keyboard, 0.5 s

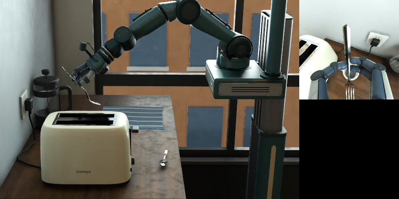R -247 479 1585, -73 61 -31, -42 -3 91, 4, tips 0 -11 108, 10 8 109, -10 7 108. Camera 724, 0 32 95, 100 -1 0

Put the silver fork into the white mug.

> a52 f16 s13 k6 q1 j10 x4
